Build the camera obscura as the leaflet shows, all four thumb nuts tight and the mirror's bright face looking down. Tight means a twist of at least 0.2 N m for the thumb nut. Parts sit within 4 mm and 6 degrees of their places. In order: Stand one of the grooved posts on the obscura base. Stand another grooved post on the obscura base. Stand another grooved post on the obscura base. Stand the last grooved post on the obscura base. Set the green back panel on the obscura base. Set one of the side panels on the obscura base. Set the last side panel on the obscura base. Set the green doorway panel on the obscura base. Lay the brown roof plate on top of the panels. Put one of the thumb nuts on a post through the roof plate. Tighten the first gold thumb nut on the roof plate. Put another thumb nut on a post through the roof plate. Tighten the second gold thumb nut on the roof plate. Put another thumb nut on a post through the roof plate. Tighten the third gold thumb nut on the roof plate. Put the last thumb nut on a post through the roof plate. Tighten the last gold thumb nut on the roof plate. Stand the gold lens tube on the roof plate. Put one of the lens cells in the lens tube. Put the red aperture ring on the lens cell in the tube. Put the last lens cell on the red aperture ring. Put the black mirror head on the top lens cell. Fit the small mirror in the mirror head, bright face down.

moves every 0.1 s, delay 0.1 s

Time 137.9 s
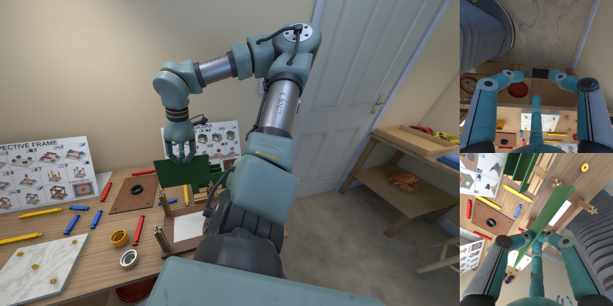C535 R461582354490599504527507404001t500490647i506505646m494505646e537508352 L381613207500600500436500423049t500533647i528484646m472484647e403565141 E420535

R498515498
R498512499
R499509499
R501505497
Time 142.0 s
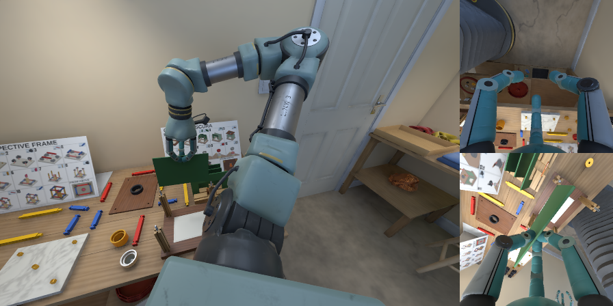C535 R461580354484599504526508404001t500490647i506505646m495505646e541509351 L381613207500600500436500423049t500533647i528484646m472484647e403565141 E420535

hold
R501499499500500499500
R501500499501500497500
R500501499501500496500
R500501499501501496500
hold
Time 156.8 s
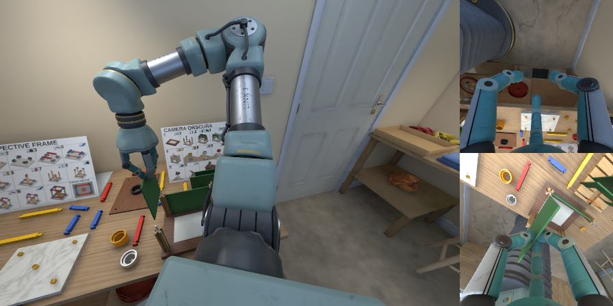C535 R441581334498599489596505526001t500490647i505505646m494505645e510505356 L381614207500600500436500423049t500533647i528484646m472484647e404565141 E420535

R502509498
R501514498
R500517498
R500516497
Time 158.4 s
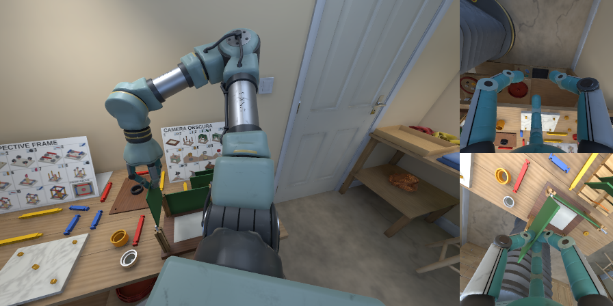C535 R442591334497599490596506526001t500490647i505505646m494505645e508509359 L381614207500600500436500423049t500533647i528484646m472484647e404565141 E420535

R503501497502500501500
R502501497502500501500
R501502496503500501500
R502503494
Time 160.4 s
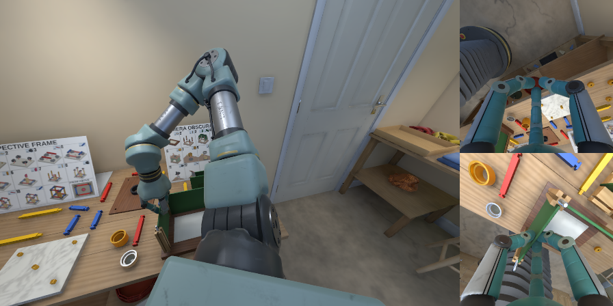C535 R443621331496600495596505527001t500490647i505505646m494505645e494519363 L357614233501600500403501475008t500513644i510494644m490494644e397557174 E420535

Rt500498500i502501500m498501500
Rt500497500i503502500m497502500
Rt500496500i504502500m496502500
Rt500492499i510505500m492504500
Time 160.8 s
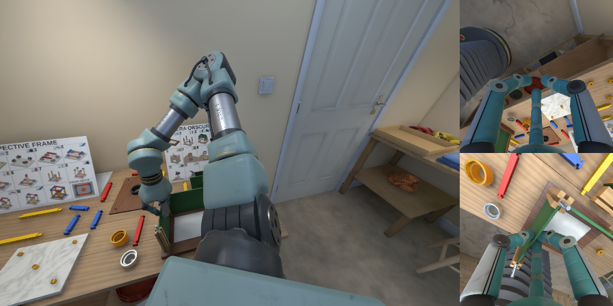C535 R442623332496600495596506527005t500487647i507506646m492506646e493521364 L357614233500600500403500476019t500518646i515491646m485491646e397558174 E420535

R501499499t500494500i509504501m493503501
Rt500497500
hold
R501497499i501500500m498501500
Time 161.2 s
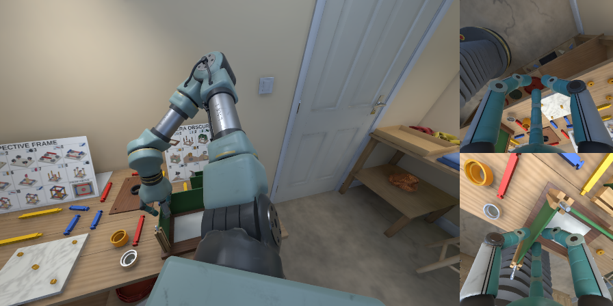C535 R442623332496600495596506527021t500480647i515510646m485509646e493521364 L357614233500600500403500476020t500518647i515491646m485491646e397558174 E420535

R501492499
R501484499
R501473498
R502463499t500496500i504502500m496502500
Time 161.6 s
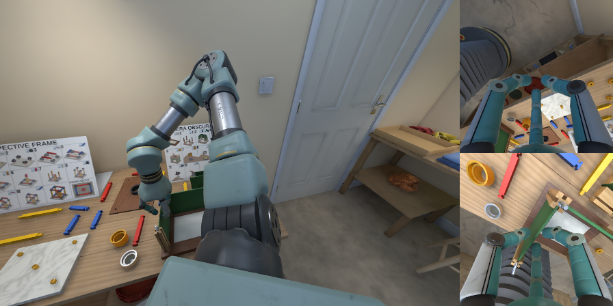C535 R442620332496600495596506527024t500480647i517510647m483510646e494520364 L357614233500600500403500476020t500518647i515491646m485491646e397558174 E420535

R504453506498503500500t500488500i511506500m489506500
R506447515496507498500t500488500i511506500
R506441523492513497500
R504437527489518496500
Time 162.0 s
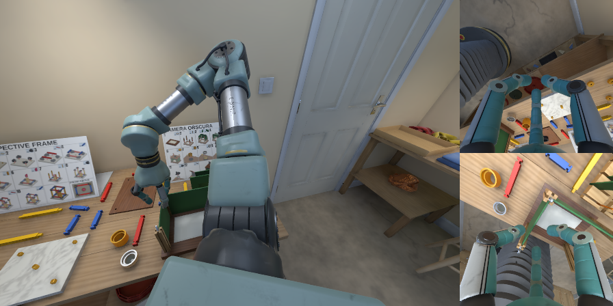C535 R443606335496600493597506522045t500469647i526515647m474515646e502514362 L357614233500600500403500476020t500518647i515491646m485491646e397558174 E420535

R502433529486522496500
R500435528485525496500
R500447525486524496500
R499464520489520497500
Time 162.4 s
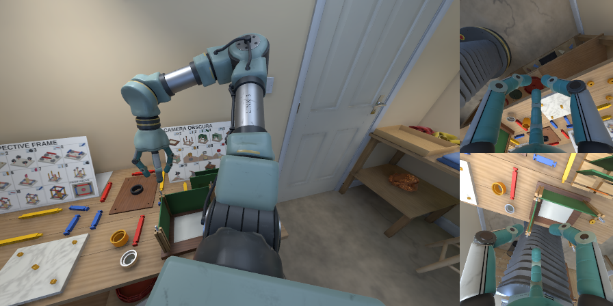C535 R444585344496598479600503497049t500467647i528516647m472516646e514511360 L357614233500600500403500476020t500518647i515491646m485491646e396558174 E420535

R500480513493513498500
hold
hold
hold
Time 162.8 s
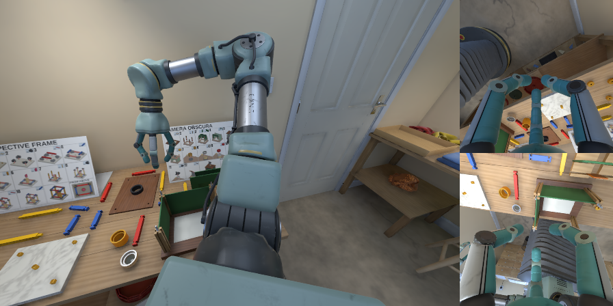C535 R443579348495596471598500482049t500467647i528516647m472516646e516511359 L356614233500600500403500476020t500518647i515491646m485491646e397558174 E420535

hold
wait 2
B500500496
B501501490
B502501482
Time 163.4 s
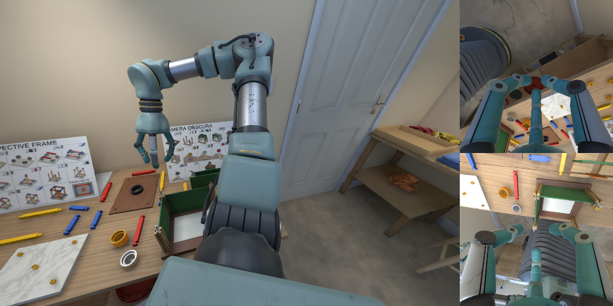C535 R443579348495596471598500482049t500467647i528516647m472516646e516511359 L357614233500600500403500476020t500518647i515491646m485491646e397558174 E420535

B503502474
B503502466
B504503459
B505503452
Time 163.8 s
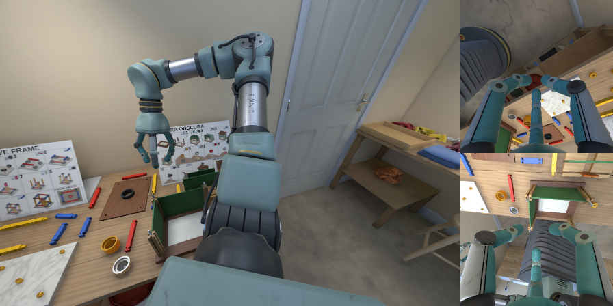C535 R443579348495596471598500482049t500467647i528516647m472516646e516511359 L357614233500600500403500476020t500518647i515491646m485491646e397558174 E420535

B505503446
B506503440
B507504434
B507505428
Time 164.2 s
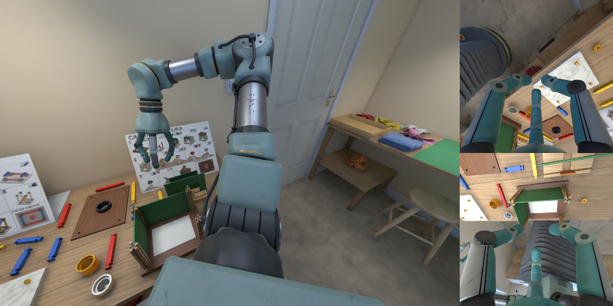C535 R443579348495596471598500482049t500467647i528516647m472516646e516511359 L357614233500600500403500476020t500518647i515491646m485491646e397558174 E420535

B507505424
B508505420
B509505416
B509505413
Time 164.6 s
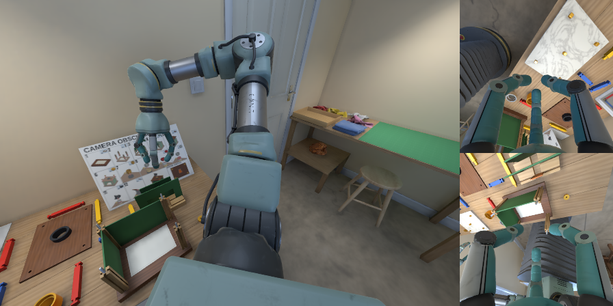C535 R443579348495596471598500482049t500467647i528516647m472516646e516511359 L357614233500600500403500476020t500518647i515491646m485491646e396558174 E420535

B509505411
B509505410
B509505410
B509505410
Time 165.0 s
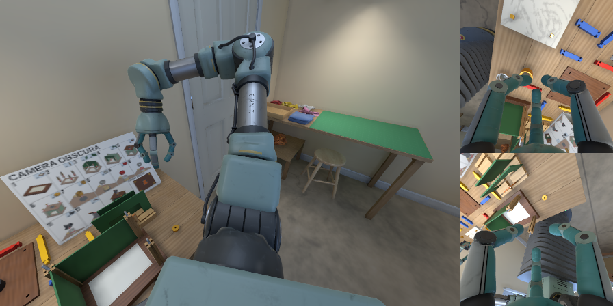C535 R443579348495596471598500482049t500467647i528516647m472516646e517511359 L357614233500600500403500476020t500518647i515491646m485491646e397558174 E420535

B509506410
B509506411
B509505413
B509505416
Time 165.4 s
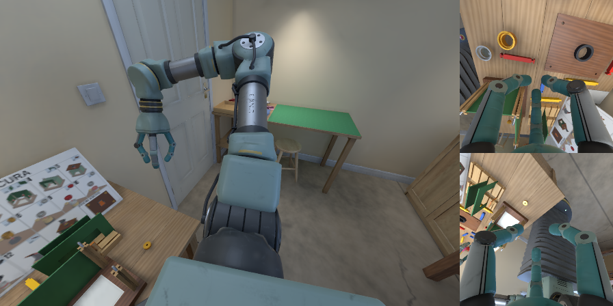C535 R443579348495596471598500482049t500467647i528516647m472516646e520511358 L357614233500600500403500476020t500518647i515491646m485491646e394558177 E420535

B508505419
B508505423
B507504428
B507504434
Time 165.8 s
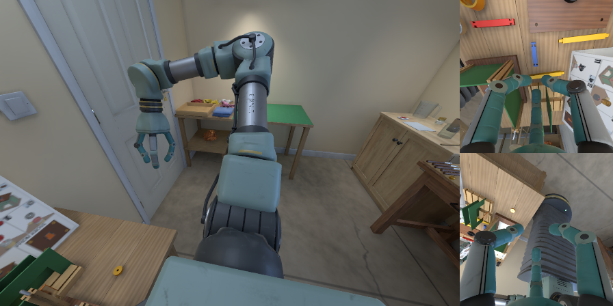C535 R443579348495596471598500482049t500467647i528516647m472516646e517511359 L357614233500600500403500476020t500518647i515491646m484491646e397558174 E420535

B506504439
B506503445
B505503451
B504503459
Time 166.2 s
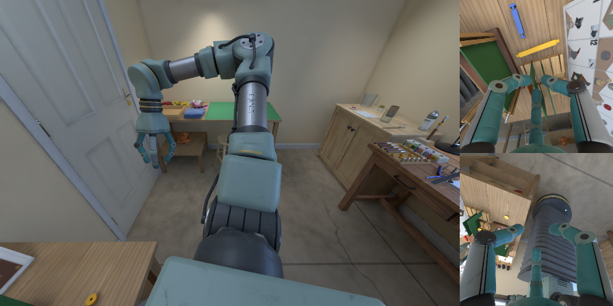C535 R443579348495596471598500482049t500467647i528516647m472516646e516511359 L357614233500600500403500476020t500518647i515491646m484491646e397558174 E420535

B503502466
B503501473
B502501481
B501501489
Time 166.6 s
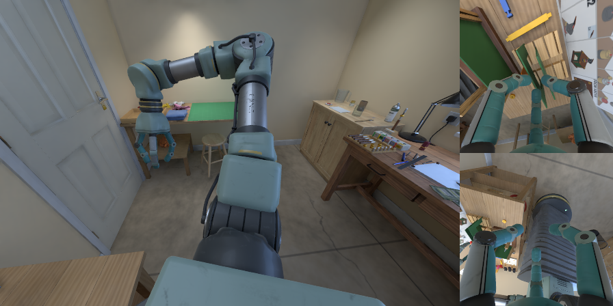C535 R443579348495596471598500482049t500467647i528516647m472516646e516511359 L357614233500600500403500476020t500518647i515491646m484491646e396558174 E420535

hold
hold
hold
hold
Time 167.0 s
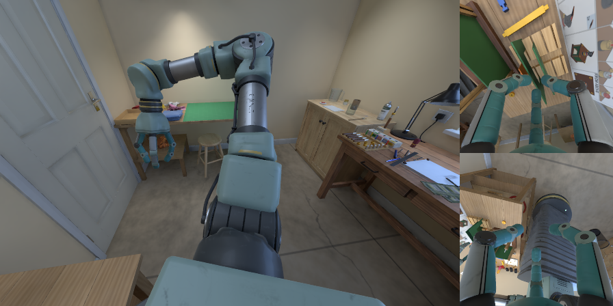C535 R443579348495596471598500482049t500467647i528516647m472516646e516511359 L357614233500600500403500476020t500518647i515491646m484491646e397558174 E420535

hold
E509501
E527504
E554507
E584511
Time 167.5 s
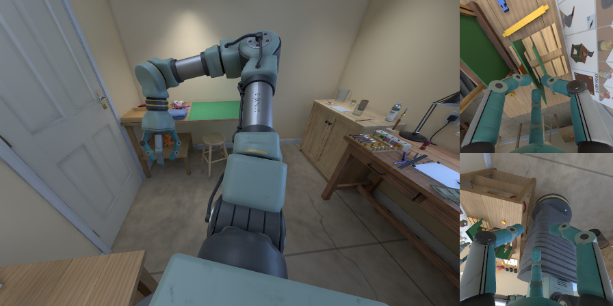C536 R449579351493596472597500477049t500467647i528516647m472516646e523511358 L357614240500600500402500481020t500518647i515491646m484491646e394557180 E423535

E612515
E637518
E657521
E671522
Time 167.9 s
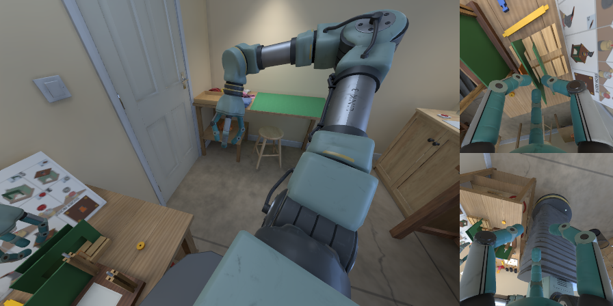C539 R508577362482596477578500437049t500467647i528516647m472516646e577509336 L376613303500600500403500526020t500518647i515491646m484491646e383556232 E449539

E679523
E680523
E675523
E664522
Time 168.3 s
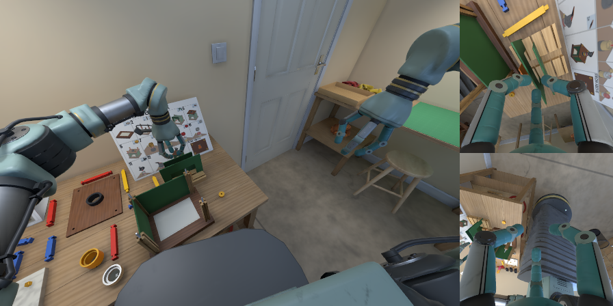C545 R594576324471596495516500401049t500467647i528516647m472516646e628508259 L456611368500600500445500583020t500518647i515491646m484491646e414554311 E491544

E646519
E623516
E596512
E565509
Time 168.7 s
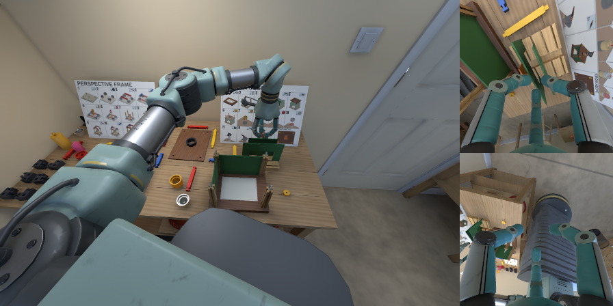C549 R630574256474596512457500410049t500467647i528516647m472516646e622506183 L542609370500600500502500600020t500518647i515491646m484491646e475553347 E525549

hold
hold
hold
hold
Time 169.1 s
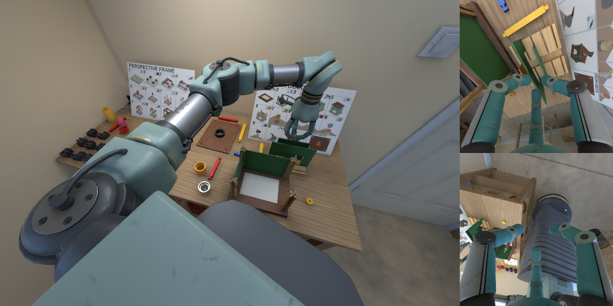C550 R633574234476596517443500418049t500467647i528516647m472516646e612506163 L565609361500600500519500598020t500518647i515491646m484491646e495552350 E535550

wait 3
L503497502500503500500
L508496503500507500500
L510501504500508500500
L508508504500507500500
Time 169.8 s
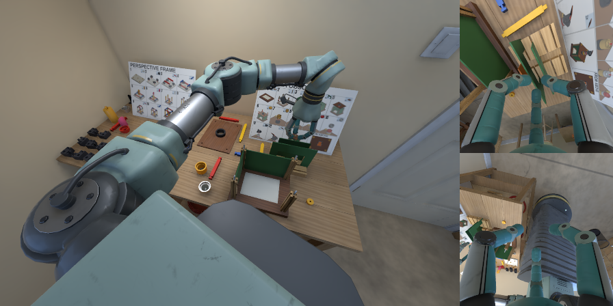C550 R633574234476596517442500418049t500467647i528516647m472516646e612506163 L566609361500600500520500598020t500518647i515491646m484491646e497552349 E535550

L505511503
L502508502
L500503501
L499500500
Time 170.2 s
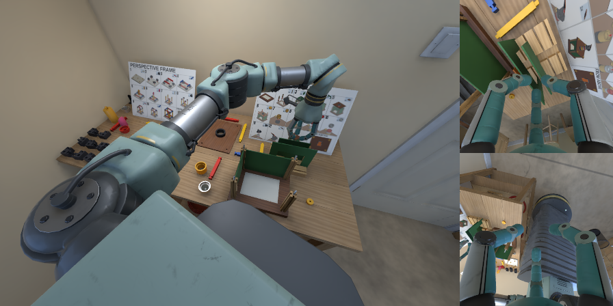C550 R633574234476596517442500418049t500467647i528516647m472516646e612506163 L569611363500600500527501596020t500518647i515491646m484491646e500553348 E535550

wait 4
L499499499
L499499499500501500500
hold
hold
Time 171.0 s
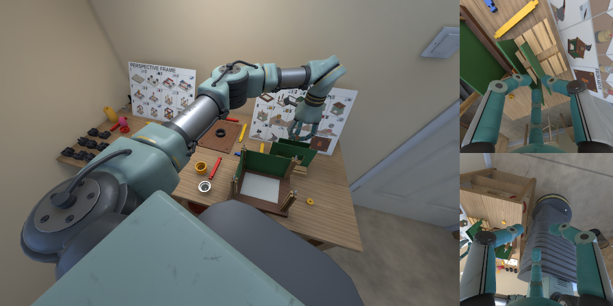C550 R633574234476596517442500418049t500467647i528516647m472516646e612506163 L569612363500600500527500596020t500518647i515491646m484491646e500554347 E535550

hold
L499505500
L500513500
L499520500
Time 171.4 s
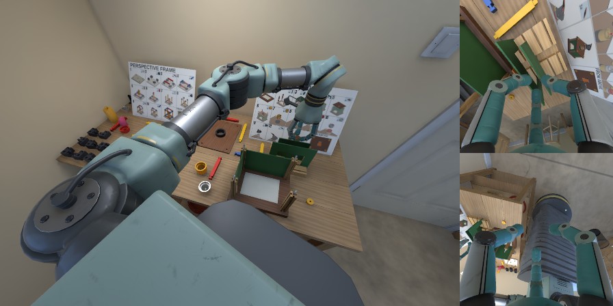C550 R633574234476596517442500418049t500467647i528516647m472516646e612506163 L569612363500600500528500596020t500518647i515491646m484491646e500554347 E535550

L499523500
L498520500
L498515500
L498509499
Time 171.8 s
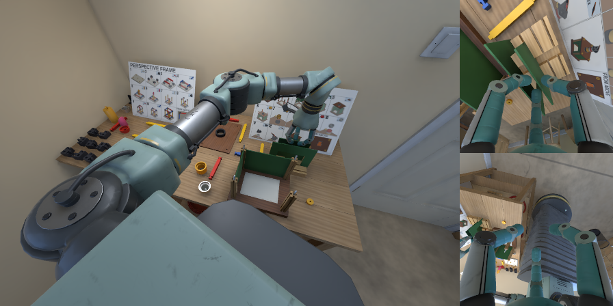C550 R633574234476596517442500418049t500467647i528516647m472516646e612506163 L570620363500600500528500596020t500518647i515491646m484491646e501558347 E535550

L498505499
hold
hold
hold
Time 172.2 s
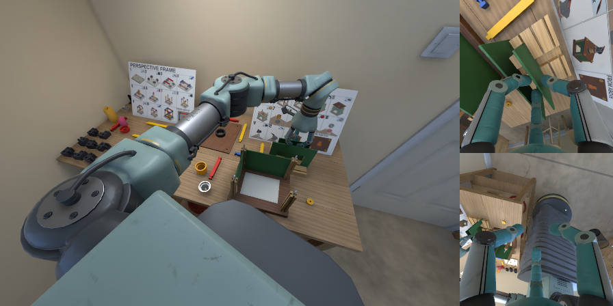C550 R633574234476596517442500418049t500467647i528516647m472516646e612506163 L569622363500600500528500596020t500518647i515491646m484491646e501560347 E535550

Lt500495500i496502500m504502500
hold
Lt500495500i496502500m504502500
Lt500495500i496503500m504503500
Lt500495500i496503500m504503500
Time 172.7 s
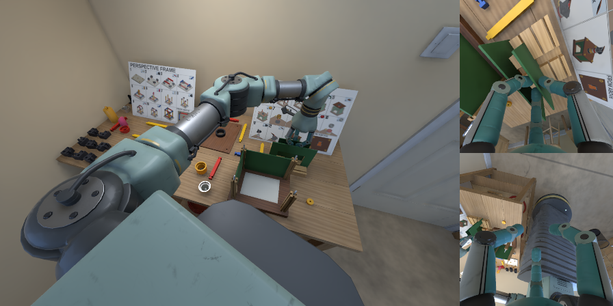C550 R633574234476596517442500418049t500467647i528516647m472516646e612506163 L569622363500600500528500596011t500513647i512493646m488493647e501560347 E535550

Lt500497500i496503500m504503500
L499497499t500500499i500500499m505503500
L499493499i501500499m505504499
L499485500t500498499i499501499m504503499
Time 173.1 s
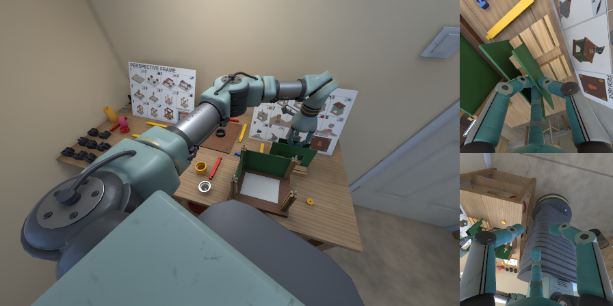C550 R633574234476596517442500418049t500467647i528516647m472516646e612506163 L570622363500600500528500596006t500512647i510494647m492494648e501560347 E535550

L498474500t500492497i493504497m505504496
L498462499t500488495i488507494m509506493
L497450498t500486493i487509492m512509491
L498441498
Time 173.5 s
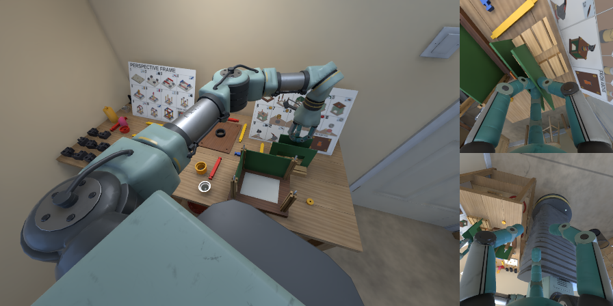C550 R633574234476596517442500418049t500467647i528516647m472516646e612506163 L570614363500600500528500596002t500510647i506495645m494495646e500556347 E535550

L499436498t500488494i490508494
L499438499
L499445500i491509494
L498457500
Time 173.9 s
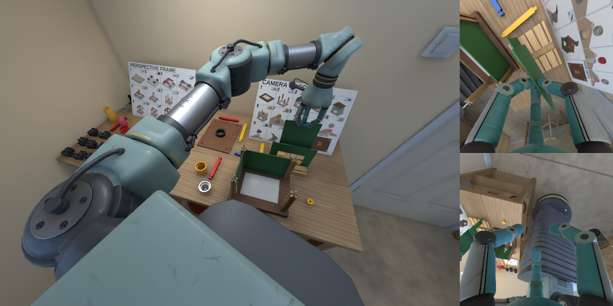C550 R633574234476596517442500418049t500467647i528516647m472516646e612506163 L570594363500600500528500596001t500510647i506495645m494495646e501543346 E535550

L498470500m511510492
L498482500
hold
L498496500
